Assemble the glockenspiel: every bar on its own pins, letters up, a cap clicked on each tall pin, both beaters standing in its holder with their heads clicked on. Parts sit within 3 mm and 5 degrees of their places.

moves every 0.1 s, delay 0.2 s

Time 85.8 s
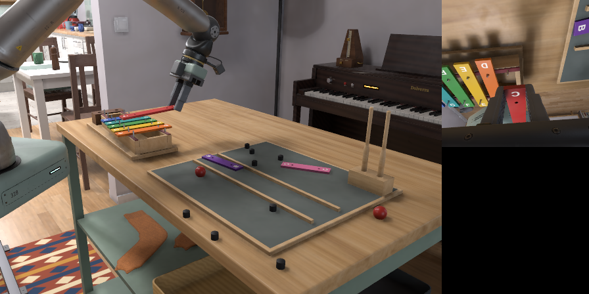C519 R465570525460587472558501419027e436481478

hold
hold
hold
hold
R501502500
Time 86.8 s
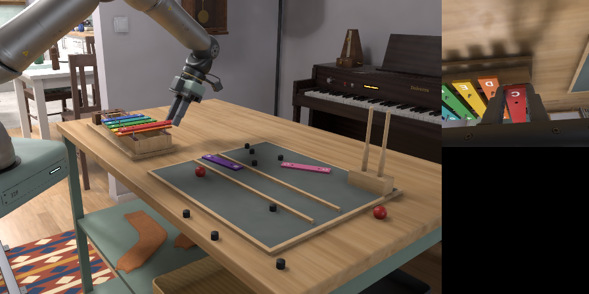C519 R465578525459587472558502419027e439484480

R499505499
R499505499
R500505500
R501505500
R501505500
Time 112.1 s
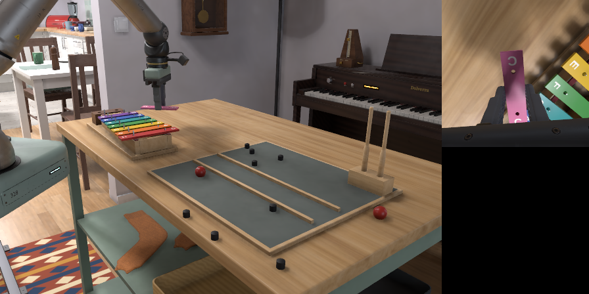C519 R446574566500600499497499400027e413469495

R443496512500467500500
R443500512500471501500
R456505510500482501500
R474509507500492500500
R488507504
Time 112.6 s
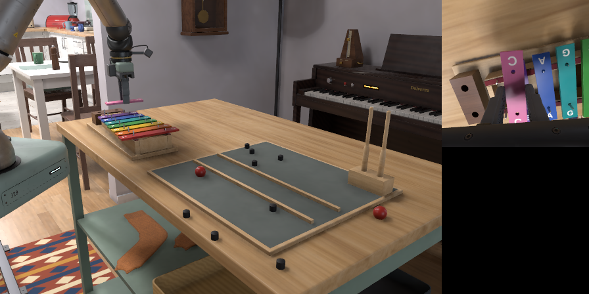C519 R416572572500600499555499416027e406466497

hold
R501500500
hold
hold
R501502500
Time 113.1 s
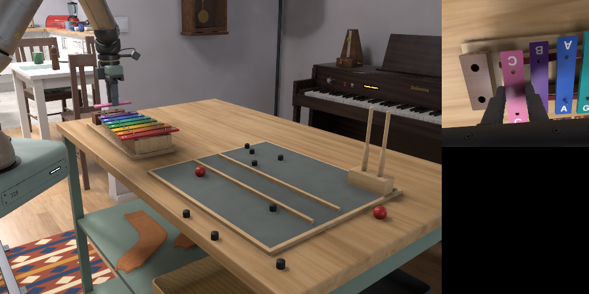C519 R411575573500600499558499418027e406466498

R502505501
R502506501500499500500
R501505500
R500504499
R500505500
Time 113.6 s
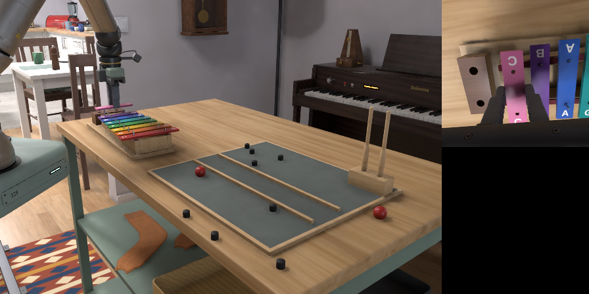C519 R412577574500600499559499419027e407467499

R500505500
R499505500
R499505501
R500505501
R501505501
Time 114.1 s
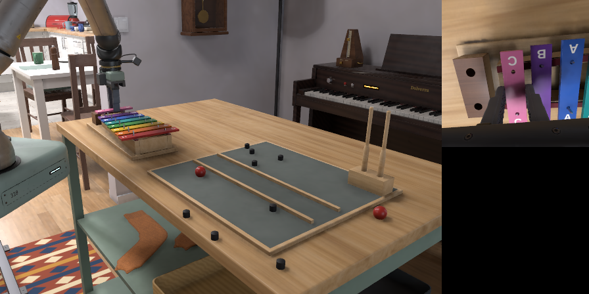C519 R412580574500600499559499419027e407468500

R500505500
R500504500
R500502500
hold
hold
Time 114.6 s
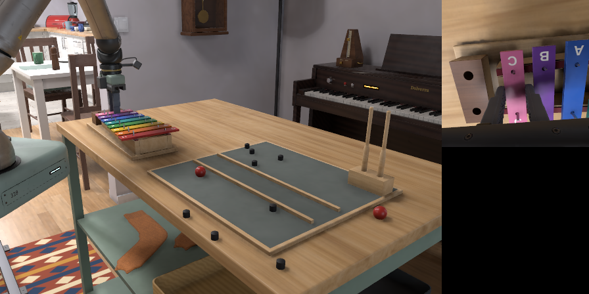C519 R412582574500600499559499419027e408469502

R500501500501500500514
R500501501501500500503
R501499500
R501491500
R504485498
R517483493
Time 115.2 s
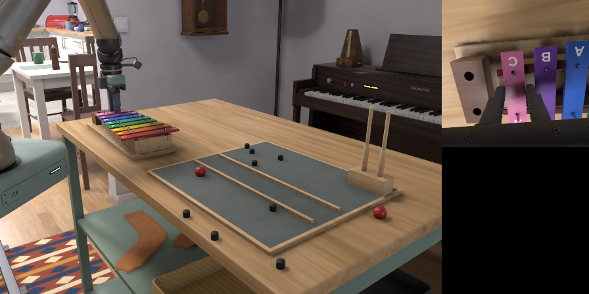C519 R412581574500600500559500419030e408469501

R531487486499500500494
R543494478
R550499473500500500500
R553502472
R554504473
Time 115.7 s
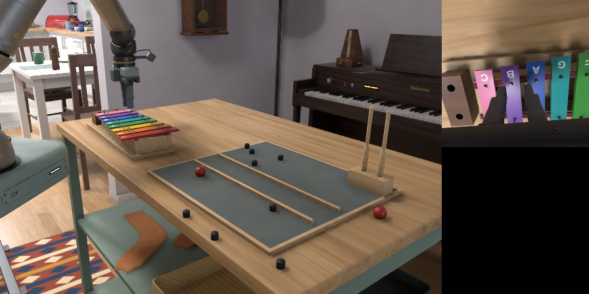C519 R431575565500600500559500419024e412466492

R554505473e523509483
R554505473
R553506473
R552506473
R550506475
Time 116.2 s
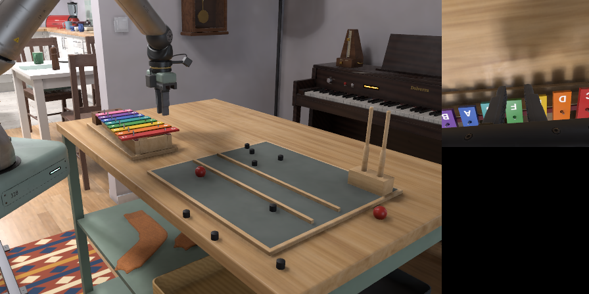C519 R461578550500600500559500419024e424471483

R550506476
R551507476
R553508476
R554507473
R553506472
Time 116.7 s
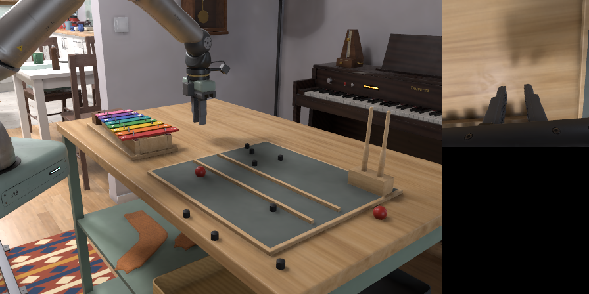C519 R490581537500600500559500419024e436481477

R551506472e523527489
R546506475e521527491
R536505481e516523496
R524503488
R511501495
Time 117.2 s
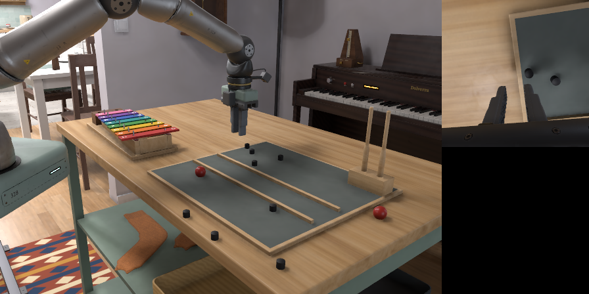C519 R516585523500600500559500419024e448495472

R503500499
hold
hold
R500508501499500500500
R500515502
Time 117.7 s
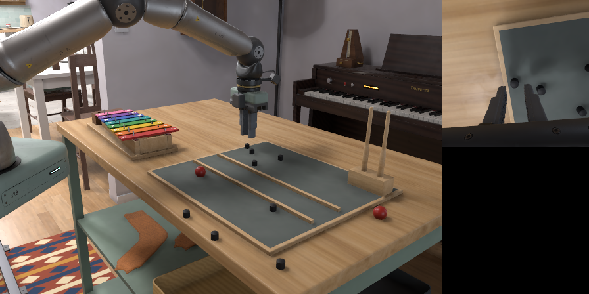C519 R519585521500600500559500419024e449497472

R500518502
R499516500
R499511499
R499506500500500500476
hold
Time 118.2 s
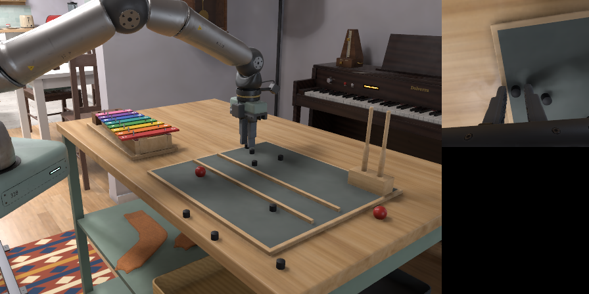C519 R519593522500600499559499419024e451500474

R500501500
hold
hold
hold
R500493500
R498485502
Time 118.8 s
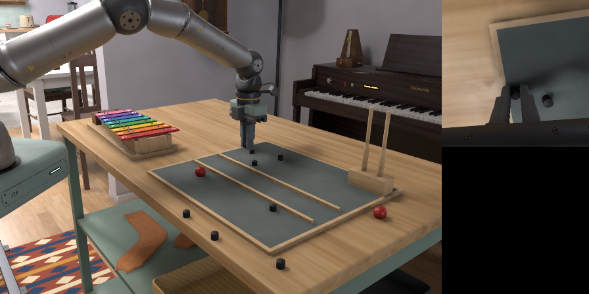C519 R519594522500600499559499419013e451501474

R486480507
R471478513
R458479518
R449483521
R444488523e475469503
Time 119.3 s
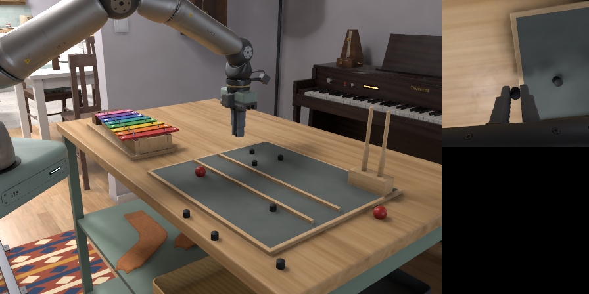C519 R507583527501600499559499419013e443489474

R442491525e476473505
R443494524
R443495524
R445494523
R446494524
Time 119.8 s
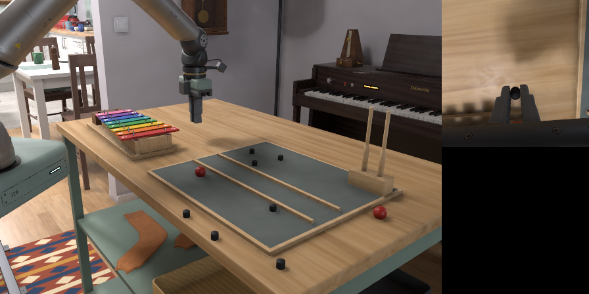C519 R475579540501600499558499419013e429473478

R445495525
R444496526
R443495526
R442495525
R442495524e481493512
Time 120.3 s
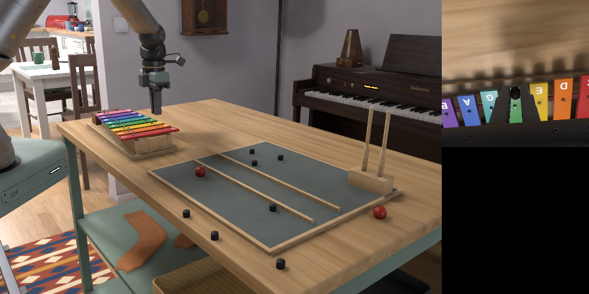C519 R444576554500600499559499419013e415466485

R445496524e483496512
R446497524e483497515
R448498523e484498515
R460502516
R474506509
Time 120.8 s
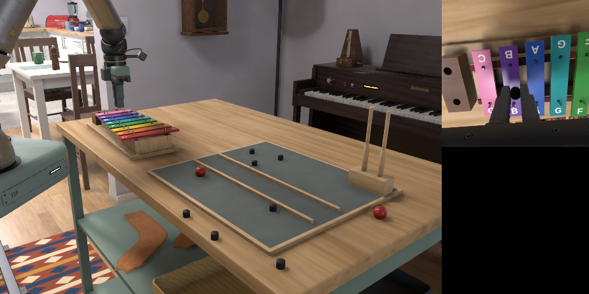C519 R413574566500600499558499419013e405463493

R487505504
hold
hold
hold
hold
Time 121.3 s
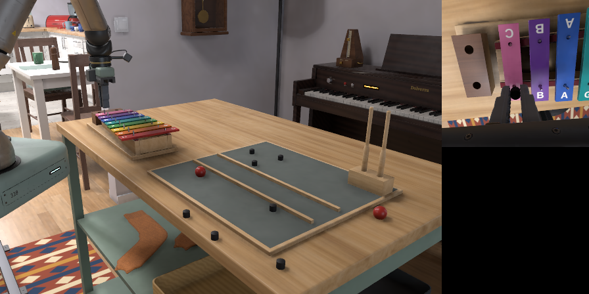C519 R406575569500600499559499419013e403464496

R499501499
R497502499
R497503500
R499504500
R500505500
R500505501501500500500
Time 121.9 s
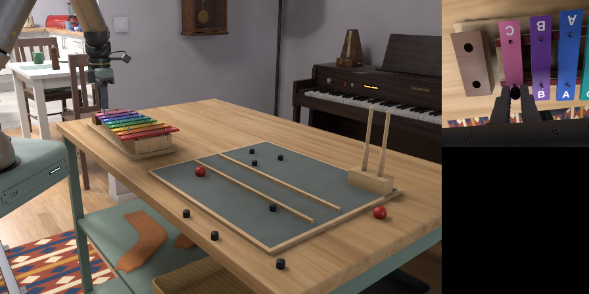C519 R405577569500600499559499419013e403464496

R500506501
R500506500
R499505500
R499505501
R500500500
